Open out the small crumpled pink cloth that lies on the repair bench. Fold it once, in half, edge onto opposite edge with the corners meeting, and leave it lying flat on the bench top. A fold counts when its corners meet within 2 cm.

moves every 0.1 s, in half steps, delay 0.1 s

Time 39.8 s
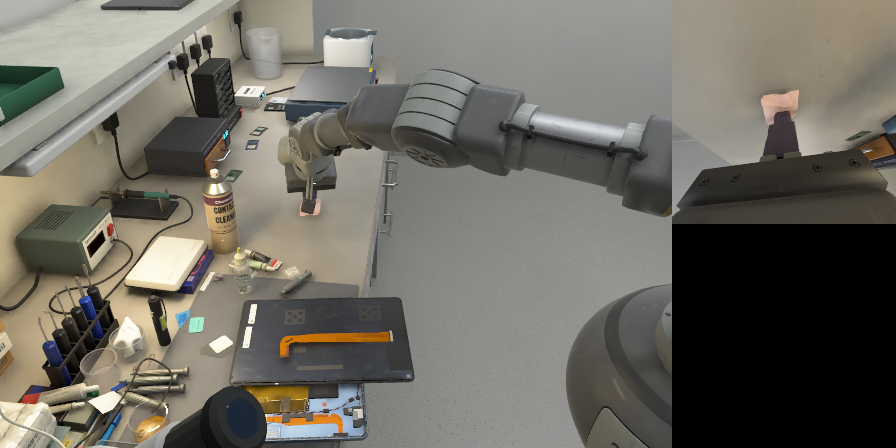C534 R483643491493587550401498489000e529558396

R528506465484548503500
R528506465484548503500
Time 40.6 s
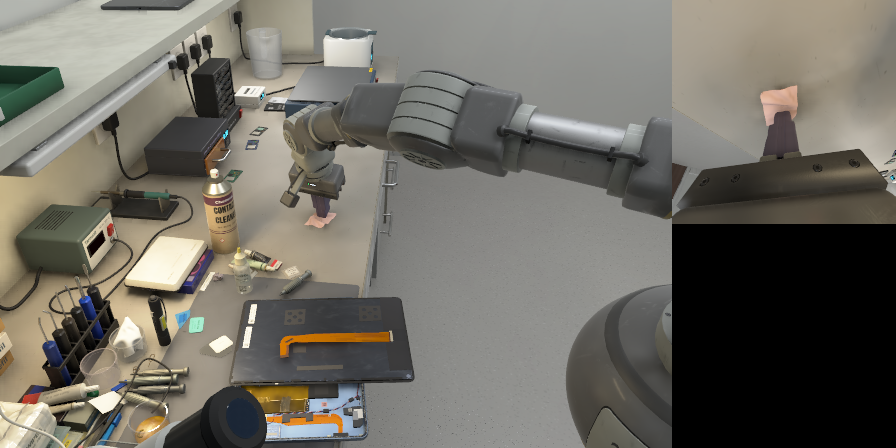C534 R492644480510594532409496541000e527557394

R525504464484546503500
R525504464484546503500
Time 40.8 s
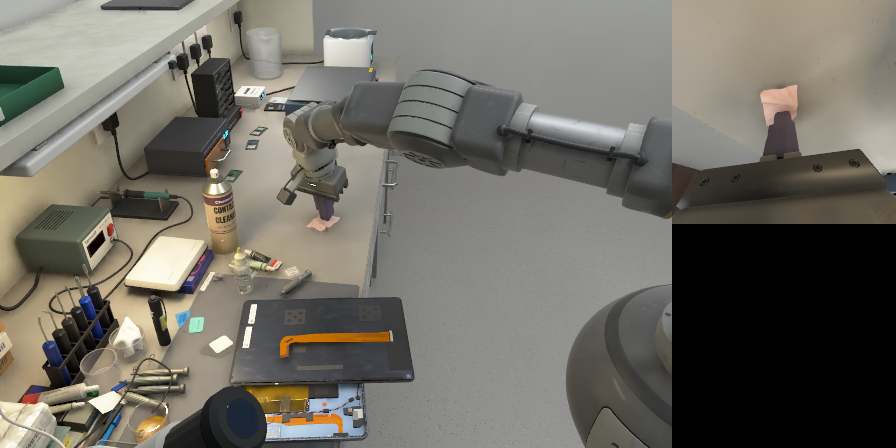C534 R493644477513596526415497552000e527557394

R525504464484546503500
R522500465484542503500
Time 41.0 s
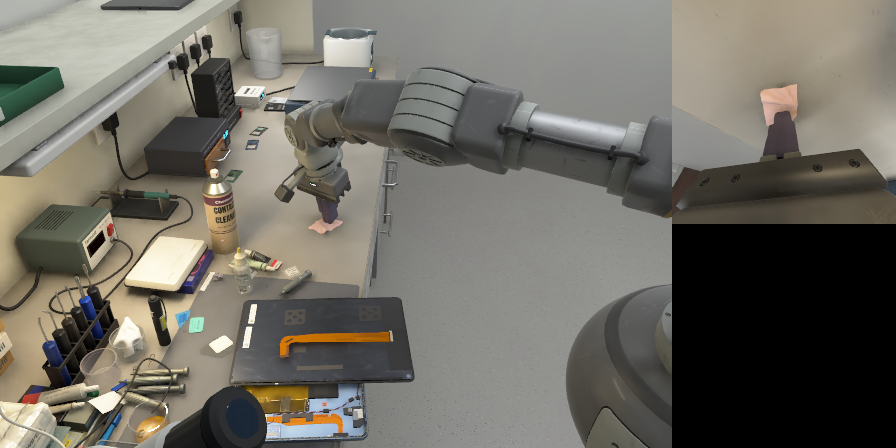C534 R495644474514597521422498562000e528556395

R515488473486520504500
R509476486489492503500
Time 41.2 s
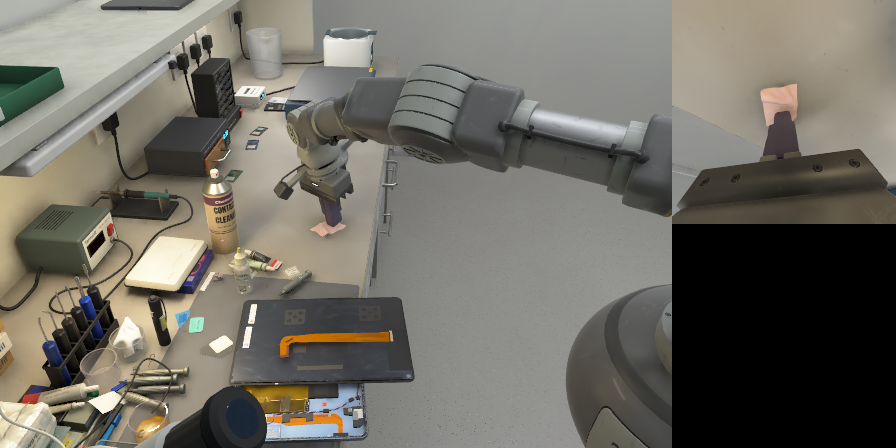C534 R497644471515598515428500570000e528555395

R502472494489456503500
R499478496486426504500
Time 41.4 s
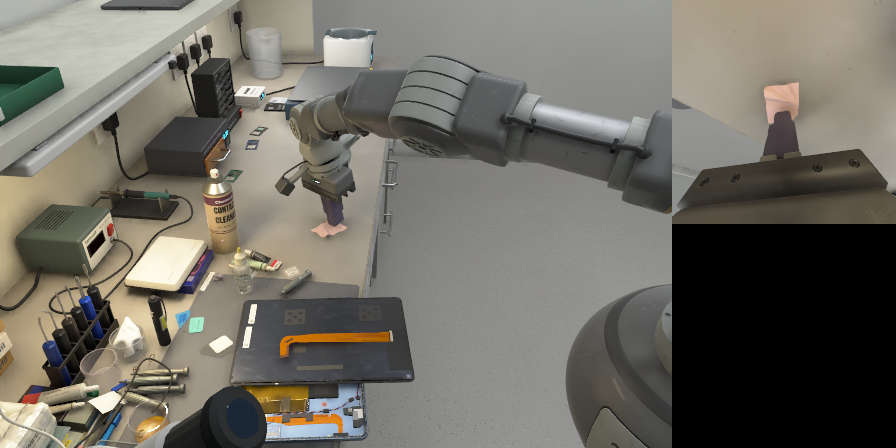C534 R497642471513598514423501564000e528552395

R496486494484408505500e513460513
R496490494484400505500
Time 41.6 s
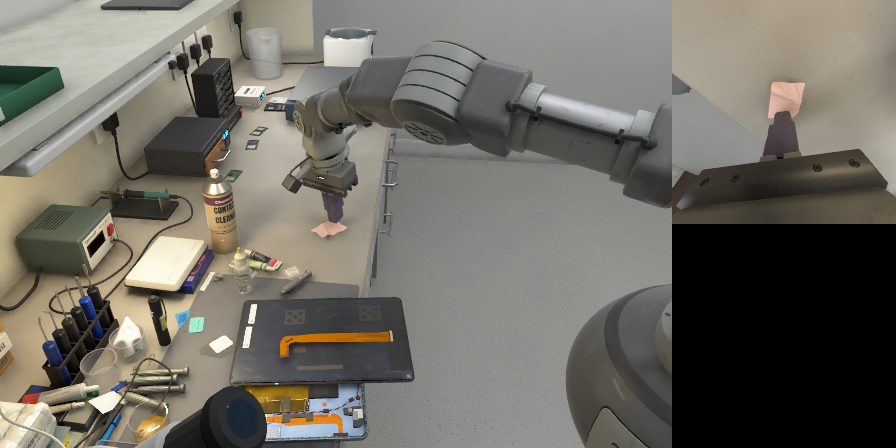C534 R497641471509599512410503543000e529548396

R496492494484398505500
R496492494483396507500
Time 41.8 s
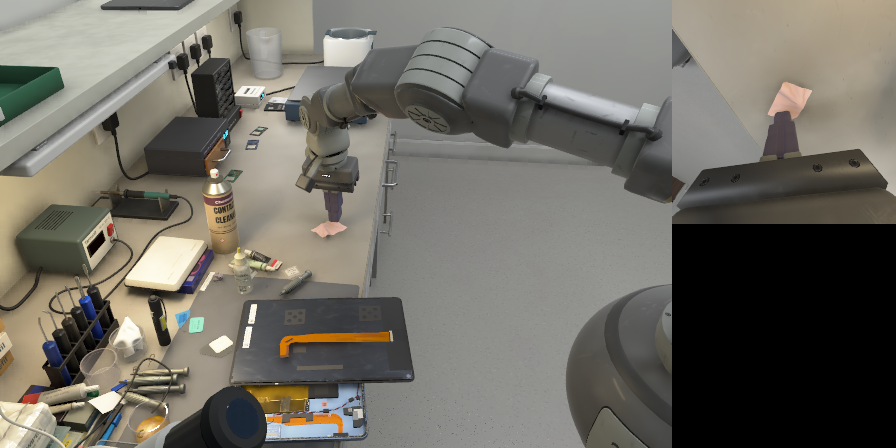C534 R496640470504599509401503516000e531546397

R498492493483396507500
R498492493483398507500
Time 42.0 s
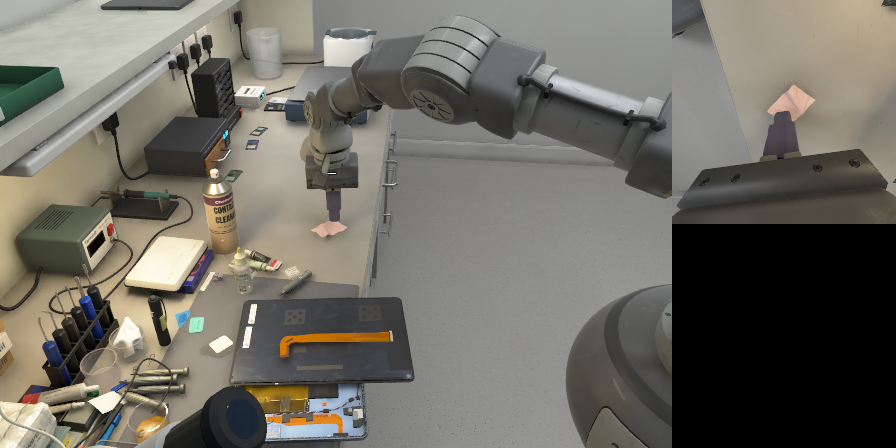C534 R496640470501600505401501486000e533544400

R500492494485412506500
R501494496488428504500
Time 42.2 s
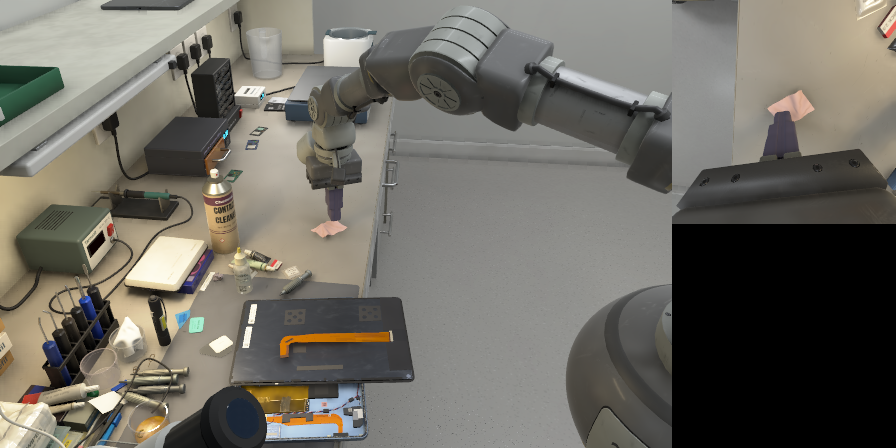C534 R496639469498600501408499460000e535543403

R501494498492454504500
hold
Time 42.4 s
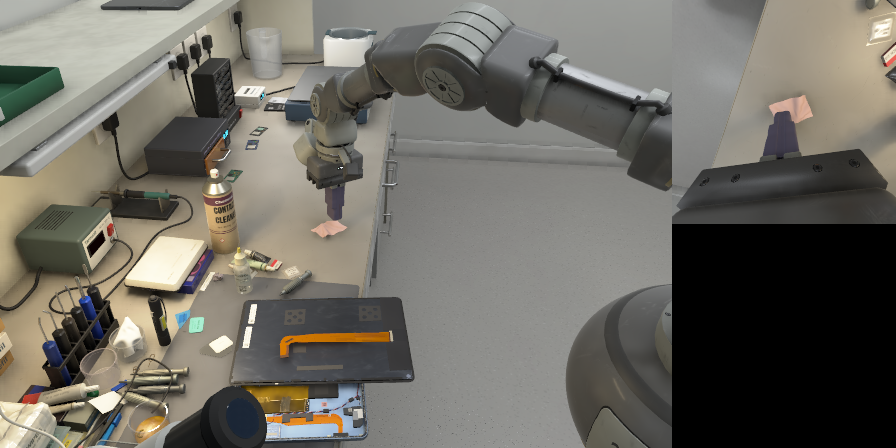C534 R496639469497600498416496446000e537543405

hold
hold
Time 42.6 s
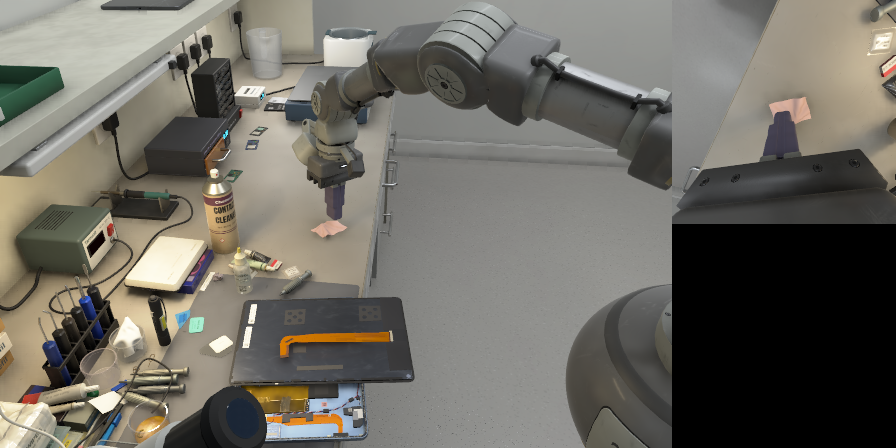C534 R496638469497600497418496443000e537543406

hold
R498510518503500497500
R497522535504500495500
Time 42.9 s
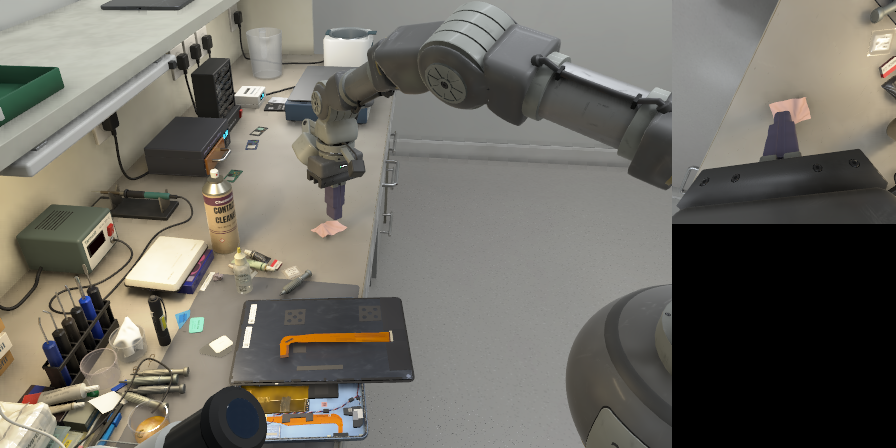C534 R496638469497600497418496443000e537543406

R497532541506500496500
R497532535504500495500
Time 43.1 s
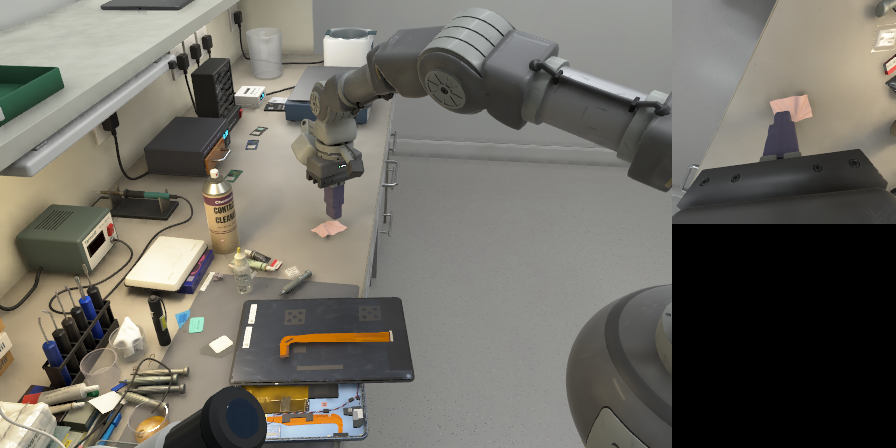C534 R496640472499600498418498442000e538549408

R498524514
R497518495503500499500
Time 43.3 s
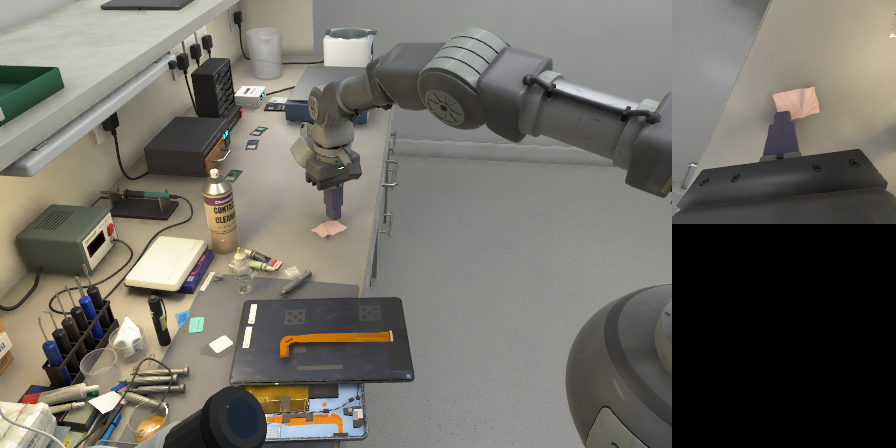C534 R496643475500600499418499442000e539554410

R498510480
R498504474
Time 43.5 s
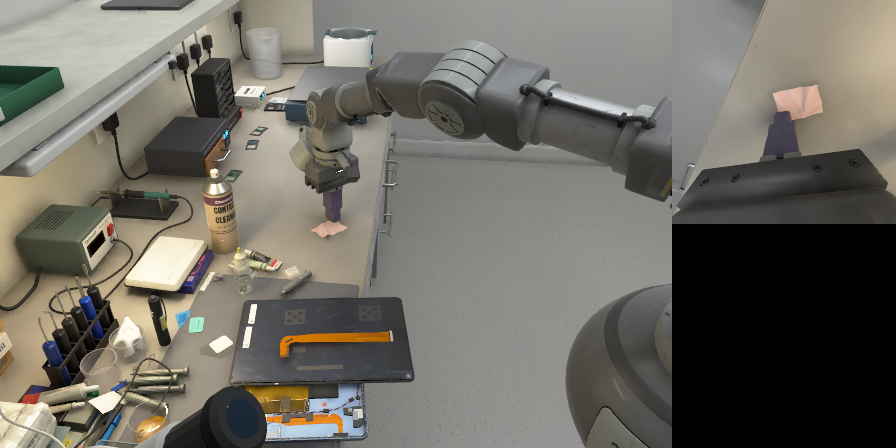C534 R495644474500600500418500443000e538553409

R497502472
R499502472
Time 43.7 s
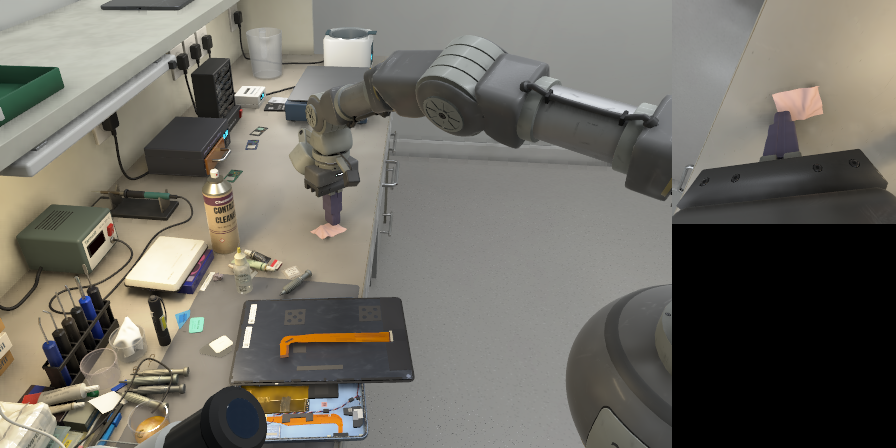C534 R495645472500600500418500442000e537551407

R497500472
R497498470
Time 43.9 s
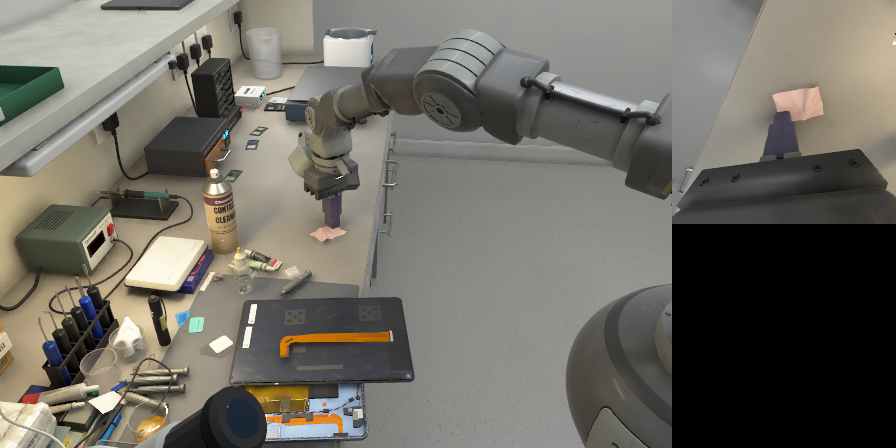C534 R495645470500600500418500442000e536549405

R499482470497500501500
R499466470497500503500
